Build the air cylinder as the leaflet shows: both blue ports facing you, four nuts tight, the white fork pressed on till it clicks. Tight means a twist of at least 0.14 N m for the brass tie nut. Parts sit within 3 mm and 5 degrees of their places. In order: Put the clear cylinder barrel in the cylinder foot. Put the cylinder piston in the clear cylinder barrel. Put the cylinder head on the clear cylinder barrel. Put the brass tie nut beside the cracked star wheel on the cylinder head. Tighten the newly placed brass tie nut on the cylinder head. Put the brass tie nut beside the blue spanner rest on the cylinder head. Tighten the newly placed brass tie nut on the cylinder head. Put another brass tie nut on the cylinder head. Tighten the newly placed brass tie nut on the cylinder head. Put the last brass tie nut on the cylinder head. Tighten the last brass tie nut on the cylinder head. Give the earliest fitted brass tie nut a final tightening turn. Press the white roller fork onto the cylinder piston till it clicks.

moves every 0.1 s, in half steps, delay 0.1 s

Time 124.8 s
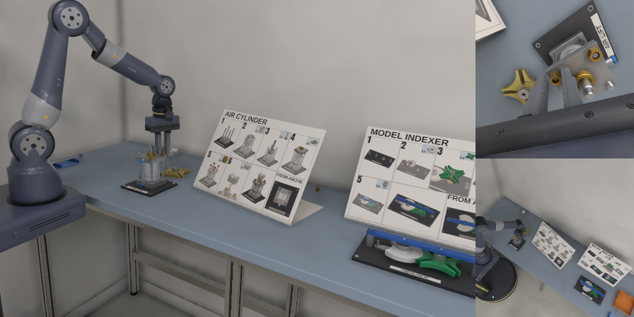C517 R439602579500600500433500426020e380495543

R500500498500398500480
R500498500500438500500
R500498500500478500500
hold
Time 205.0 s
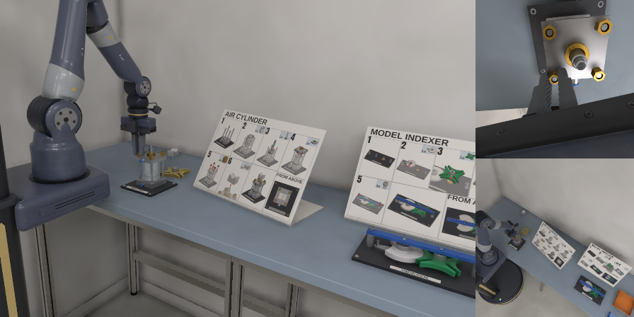C517 R419603574499600500592500462012e391473540

hold
hold
hold
R504500500500504500510
R504500500500504500508
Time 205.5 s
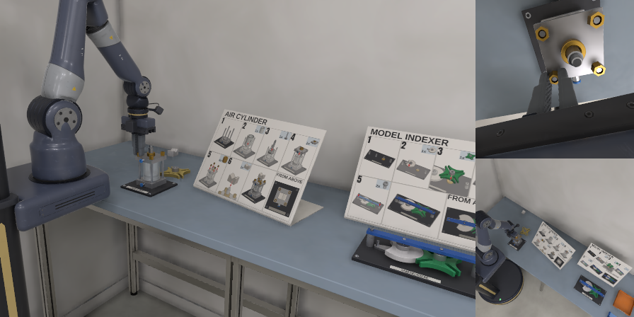C517 R419603574500600500589500454012e391473540

hold
hold
hold
hold
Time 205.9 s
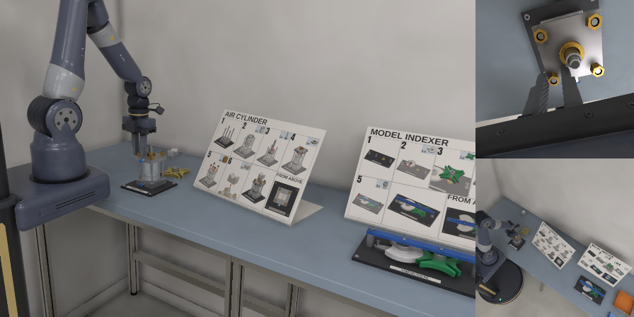C517 R420603574500600500588500452020e392473540

hold
R500498500500460500500
R500498500500422500500
R500500498500410500500
R500500498500408500500
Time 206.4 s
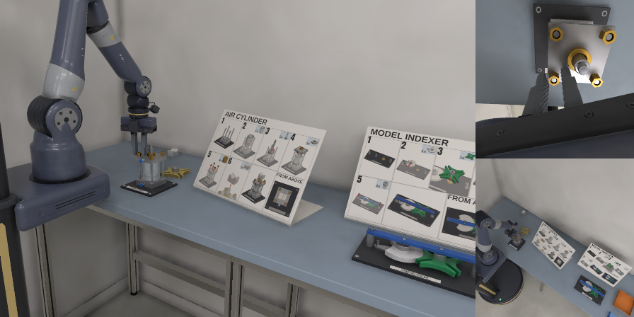C517 R420603575500600500599500488020e391473540

R500500498500408500500
R500500500502416500480
R500500500502446502500
R500498498500480500500
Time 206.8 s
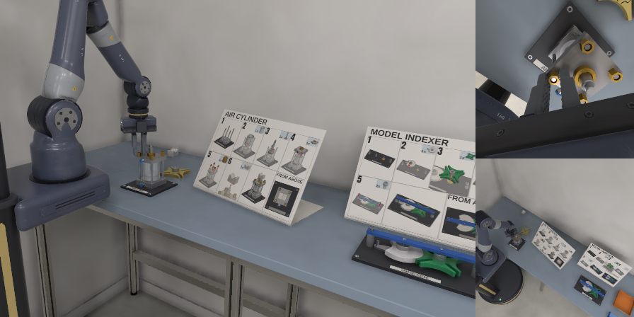C517 R420603575500600500589500546017e391473540

hold
R502498500500500500500
hold
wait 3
R502498500500524500500
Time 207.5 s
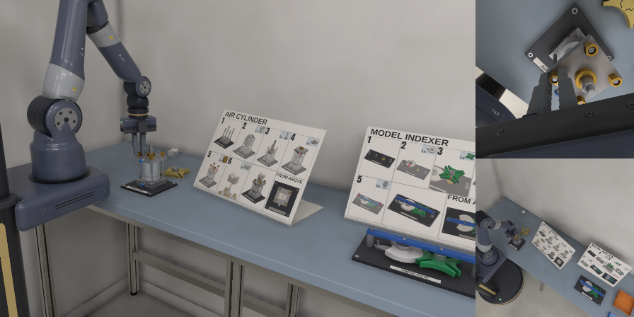C517 R420603574500600500584500554012e391473540

R502498500500550500500
R502498500500560500500
R502498500500556500500
R502498500500536498500
